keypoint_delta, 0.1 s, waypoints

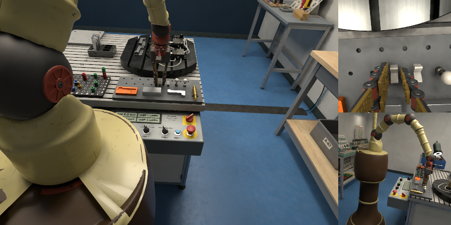R -23 566 860, 0 100 0, 100 0 -3, 23. Base. Camera 1505, 3 67 74, 100 -4 0

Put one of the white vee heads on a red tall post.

R499503500525499499479499500 B500500500
